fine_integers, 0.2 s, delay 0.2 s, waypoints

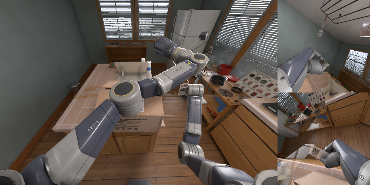R 654 -330 1221, 82 28 -50, 0 -87 -49, 0, tips 16 40 123, 21 49 124, 5 49 125, -12 48 122, -27 49 110. L 673 -113 1540, 97 13 -22, -1 -84 -55, 0, tips 21 -46 122, 16 -54 124, 7 -45 62, -10 -44 56, -22 -42 51. Base. Head 0 41. Camera 119 -3 1673, 75 0 -66, 0 -100 0
65354,-33040,122149,-23662,3265,-12336,0,1552,4019,12323,2107,4920,12440,517,4897,12457,-1190,4790,12187,-2738,4930,10951,67261,-11282,153995,-21030,4892,-16076,0,2112,-4588,12191,1648,-5390,12415,668,-4530,6244,-990,-4381,5575,-2190,-4196,5069,0,0,0,9,7214

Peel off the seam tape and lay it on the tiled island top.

65416,-33048,122177,-23700,3325,-12322,0,2192,8633,9026,1800,2268,10787,495,3652,11702,-1023,3797,11584,-2732,4926,10950,67337,-11065,154083,-21009,4866,-16083,6,1912,-8487,9392,2851,-517,8162,663,-4520,6193,-999,-4387,5574,-2225,-4172,5097,-8,9,10,6,7200
